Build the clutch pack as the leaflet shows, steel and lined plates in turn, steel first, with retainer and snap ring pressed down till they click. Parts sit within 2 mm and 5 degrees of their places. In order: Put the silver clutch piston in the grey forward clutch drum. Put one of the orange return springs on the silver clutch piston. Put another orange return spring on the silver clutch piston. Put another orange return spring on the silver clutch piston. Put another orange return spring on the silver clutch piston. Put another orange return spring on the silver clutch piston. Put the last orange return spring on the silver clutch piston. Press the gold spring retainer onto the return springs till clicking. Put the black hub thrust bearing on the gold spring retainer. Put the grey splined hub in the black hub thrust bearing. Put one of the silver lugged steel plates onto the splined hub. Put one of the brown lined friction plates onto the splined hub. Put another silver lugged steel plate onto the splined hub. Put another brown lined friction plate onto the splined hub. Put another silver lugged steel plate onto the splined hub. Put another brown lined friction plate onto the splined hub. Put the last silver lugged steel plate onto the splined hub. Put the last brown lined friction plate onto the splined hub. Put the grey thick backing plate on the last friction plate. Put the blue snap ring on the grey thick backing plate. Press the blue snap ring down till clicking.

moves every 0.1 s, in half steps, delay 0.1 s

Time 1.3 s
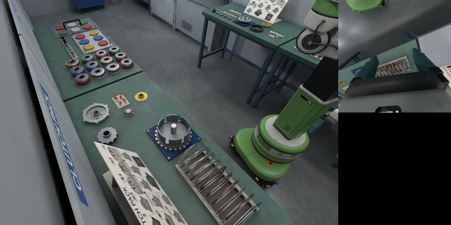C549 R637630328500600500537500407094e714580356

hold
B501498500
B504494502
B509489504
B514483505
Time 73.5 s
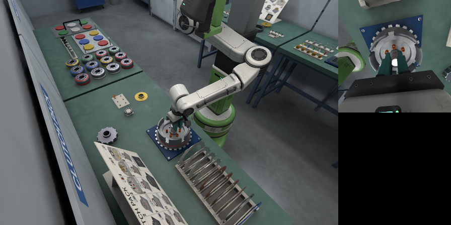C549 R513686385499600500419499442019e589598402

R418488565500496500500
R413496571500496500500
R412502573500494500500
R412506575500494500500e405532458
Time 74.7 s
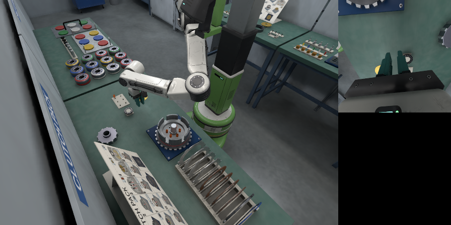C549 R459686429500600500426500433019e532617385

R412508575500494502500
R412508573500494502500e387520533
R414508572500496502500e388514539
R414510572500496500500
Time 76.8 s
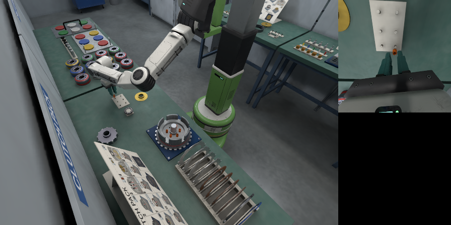C549 R409705470500600500433500426019e472633417

R500510500
R500510498
R500508500
R500508500
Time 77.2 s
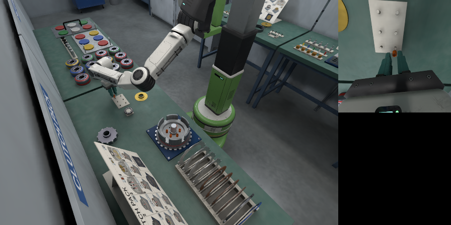C549 R409707470500600499433500425019e472633418

R500510500
R500508500500500500481
R502506500
R502504500
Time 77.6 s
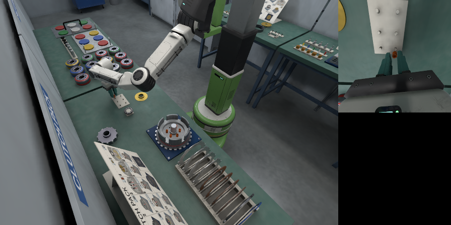C549 R409709470500600500433500425019e472634418

hold
hold
hold
R500488500
R500472500
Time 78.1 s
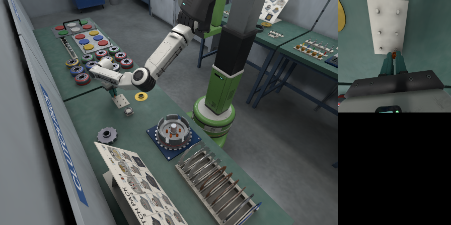C549 R410710470500600499433500425012e472635418

R505454495
R514446489500502500500e506474472
R539446473500504500500e528474453
R562452456500506500500e552480439
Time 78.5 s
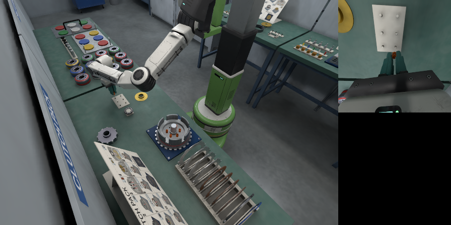C549 R411702469500600499433499426012e473631415

R579462441502506500500e574488434
R586470436502506498500e584488434
R590476435500506498500e589486439
R590478435500506498500e594484442
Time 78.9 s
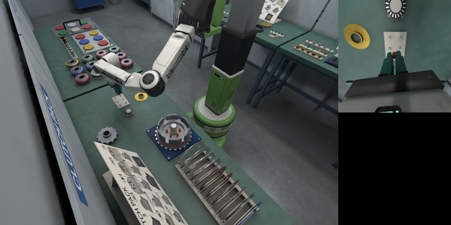C549 R426693458499600500430500428012e487628402

R588480433500506498500e599480447
R590480433500506498500e602476453
R590478433500506500500e608472460
R590480435500506500500e611468465
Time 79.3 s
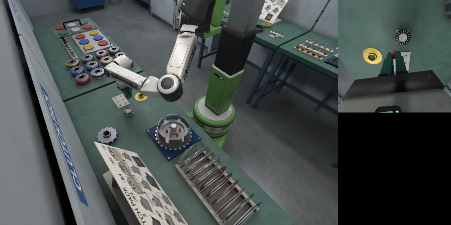C549 R444689444500600500427499432012e507624391

R588480433500506498500
R588480433500506498500
R588480433500506498500
R590480435500506500500
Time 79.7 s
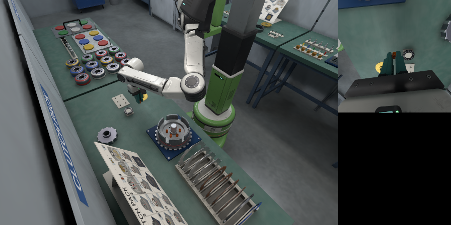C549 R462685430500600499424499435012e531617385

R590482435502506500500
R588484433502506500500
R588488433500506498500
R590494435500506498500
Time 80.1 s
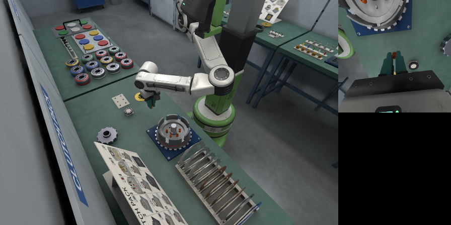C549 R481681417500600500421500438012e557608386

R588502435500506500500
R581514439500504500500
R563528453
R542542468500502500500
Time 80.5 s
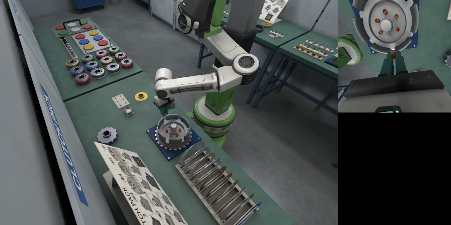C549 R499682403500600500419500441012e578601394

R521556483e510516510
R507560494e495528503
R500552500
R500536500
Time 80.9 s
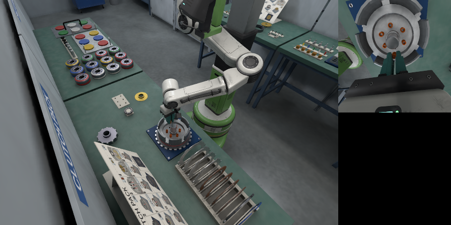C549 R504692399500600500418500442012e582604397

R500518500
R500506500
hold
hold
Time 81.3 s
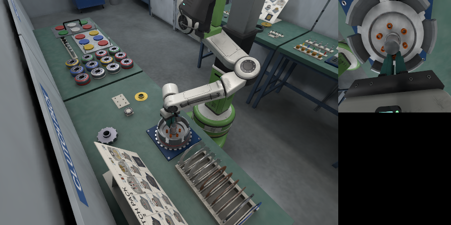C549 R505697399500600500418500442012e581607398

hold
R498500500
R498504498500502500500
R498508498
R498508500
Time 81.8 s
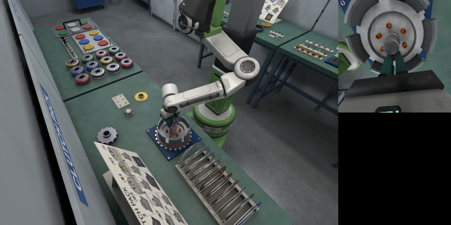C549 R504698399500600500418500443012e581607398

R500508500
R500508500
R500510500
R500510500
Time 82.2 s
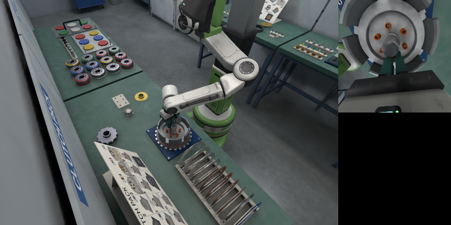C549 R504700399500600500418500443012e580609398

R500508500
R500506500
hold
hold
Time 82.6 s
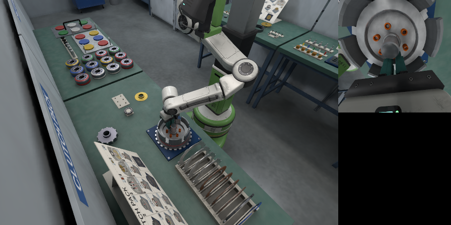C549 R504701399500600500418500443012e580610398

R500500500500500498510
R500500500500500500507
R500500500500500500500
hold
hold
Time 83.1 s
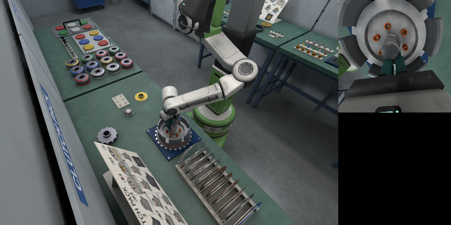C549 R504701399500600500418500443012e580610398

hold
hold
hold
R500486500
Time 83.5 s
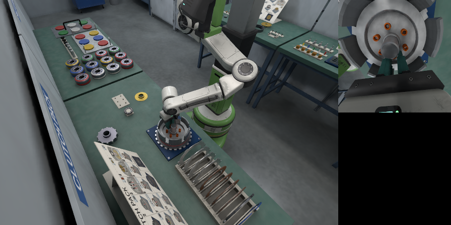C549 R504701399500600500418500443019e580610398

R500470500
R500450500
R500440502500500500537
R496438509500504500500
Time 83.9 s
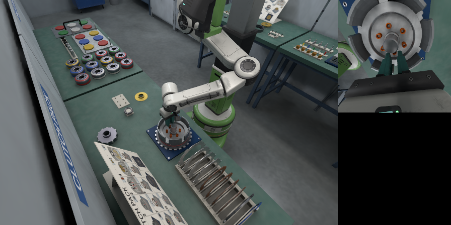C549 R504694399500600500418500443019e581606397

R488448521500508500500
R469464544500516500500
R452482570500522500500
R441498587500526500500
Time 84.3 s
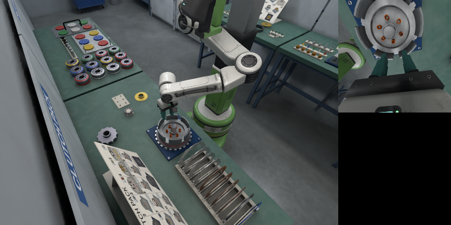C549 R500685405500600500414500450045e579601395

R439508594500526500500
R439512595500526500500
R438514598500528500500
R437516596500528500500
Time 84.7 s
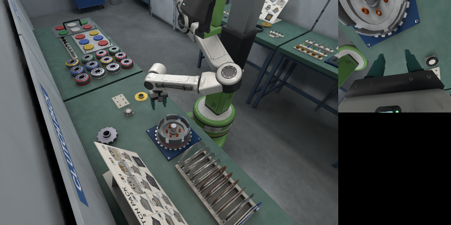C549 R487686424500600499406500467056e561608388

R437516596502528500500
R437516596502528500500
R437518596500528500500
R439522595500526500500
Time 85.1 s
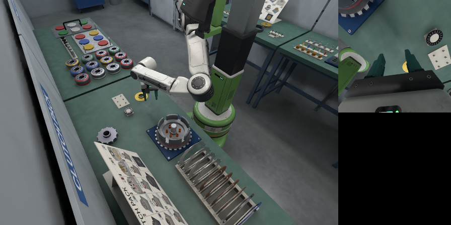C549 R474690444500600500401500487056e535618386

R441528593500526500500
R440534591500528500500
R441542587500528502500
R452552572500524502500
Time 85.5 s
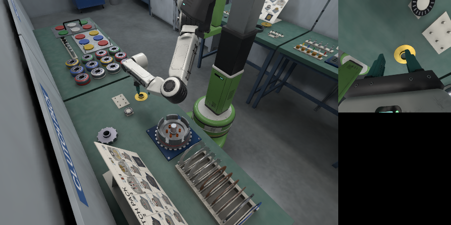C549 R461696463501600499400501506056e508628393

R465558555500520502500
R480552531500512500500
R492538512
R500520500
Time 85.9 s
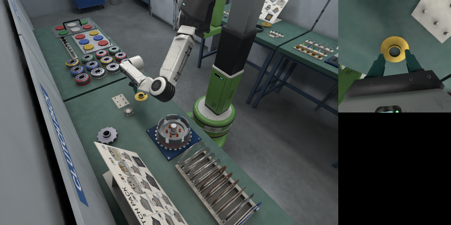C549 R455707473501600499402501518056e495635402

hold
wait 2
R500502500
R500504498
R500508498502500502500
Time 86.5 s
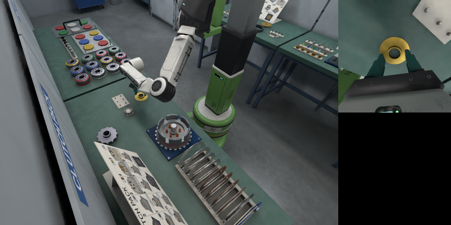C549 R455709473500600499402500518056e496636402

R500510498
R500510498
R500510500
R500510500500498500460
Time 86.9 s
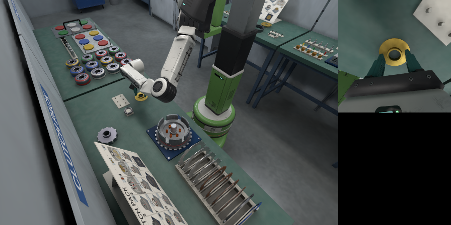C549 R455711473500600500402500518056e497637402

R500508500500500500460
R500506500500500500460
hold
hold
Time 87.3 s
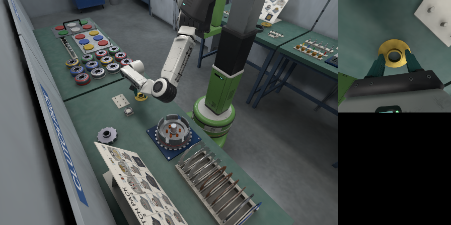C549 R455713473500600501402500518055e497638403

R500498500500500500460
R500498500500500500490
R500498500500500500490
R500498500500500500490
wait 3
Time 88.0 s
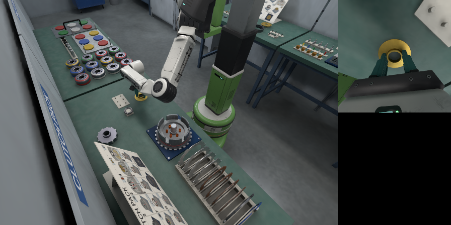C549 R455713473500600501402500518041e497638403

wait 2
R502486500
R503472495
R512452481500496500500
R525438464500494500500
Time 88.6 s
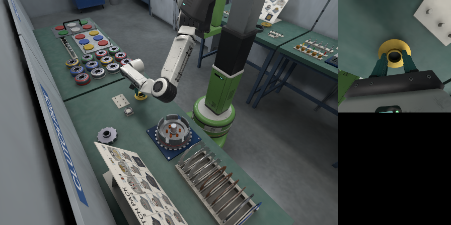C549 R455710472500600501402500517041e497637402

R539434444500494500500
R548440430500492500500
R554450420500492500500
R555456416500492498500
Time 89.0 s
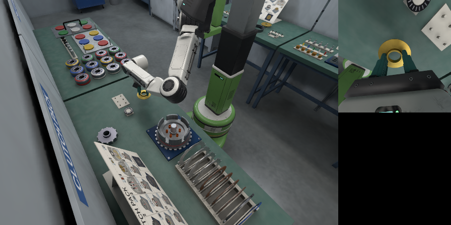C549 R464697459499600501401499512041e508628393

R557460416500492498500
R559464415500492500500
R559466413500492500500
R559468413500492498500
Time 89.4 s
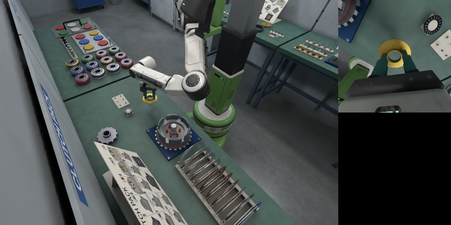C549 R476689442499600501400499506041e530615384

R559470413500492498500
R560472411500492500500e625454519
R560474411500492500500e634476534
R560476411500492500500e628500549
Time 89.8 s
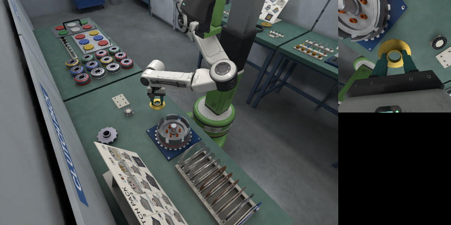C549 R488683424500600501400500501041e554602384

R560480411498492500500e609490549
R560484411498492500500
R558492411500492500500
R557502416500492500500
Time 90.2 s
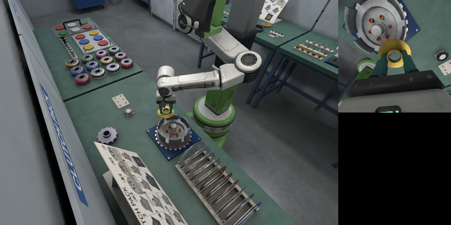C549 R501679405500600500400500495041e578599394

R546516430
R534528449498496500500
R519532473
R508528490
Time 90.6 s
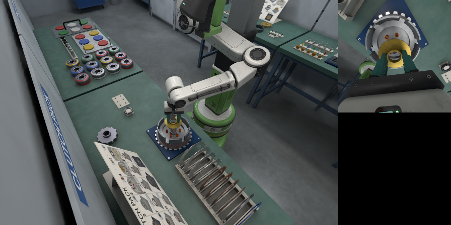C549 R509684392499600500400499491041e587597400

R502516498500500498500
hold
hold
R500498502
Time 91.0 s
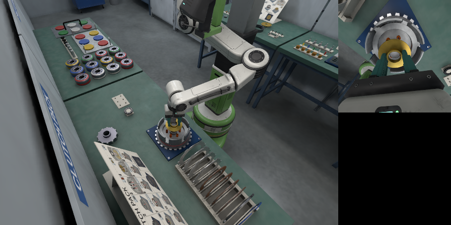C549 R510687391500600500400500491041e587599400

hold
R500500502
R498504500
R498508500
R498510500
R500510500
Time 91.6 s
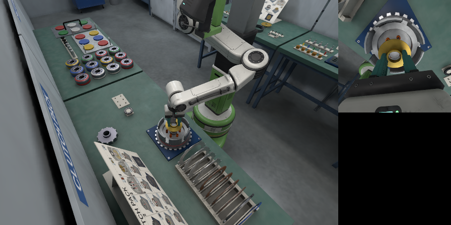C549 R510688391500600500400500491041e586600400

R500510500
R500510500
R500510500
R500510502
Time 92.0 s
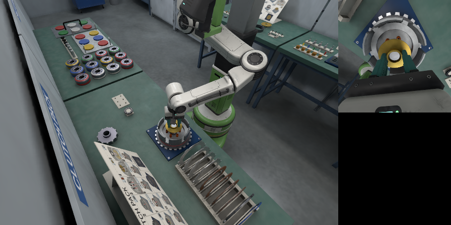C549 R510690391500600500400500491041e586601400

R500510502
R498510500
R498510500
R500510502
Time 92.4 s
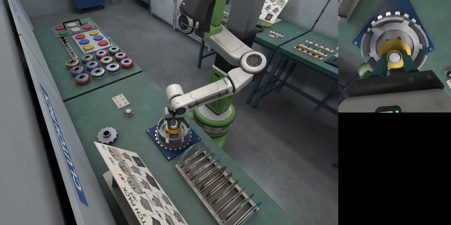C549 R510693391500600500400500491041e586603400

R500510502500500502500
R500510502
R500510500
R500510500
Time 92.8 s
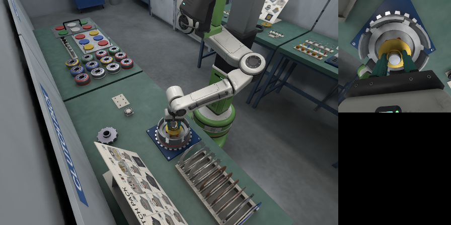C549 R510695391499600500400499491041e586604400

R500510502
R500510502
R498508500
R498508500
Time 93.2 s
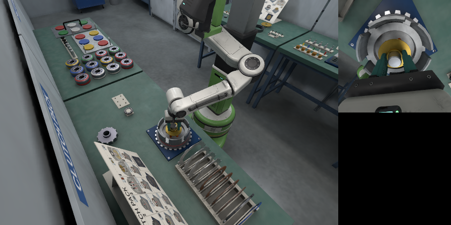C549 R510697391499600500400499491041e585606401

R498510502
R500512502
R500514502
R500516502
R500518502
R500520502
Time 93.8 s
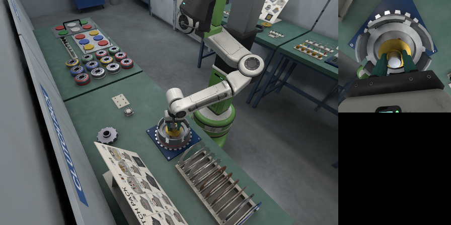C549 R510698391500600500400499491041e585606401

R498520502
R498520502
hold
R498520502
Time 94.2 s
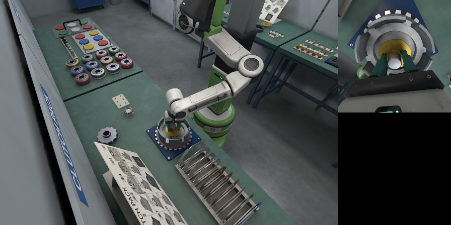C549 R510698391500600500400500490041e585607400

hold
hold
R498514502
R498508502
R498502502
R498496502
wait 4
R498498502
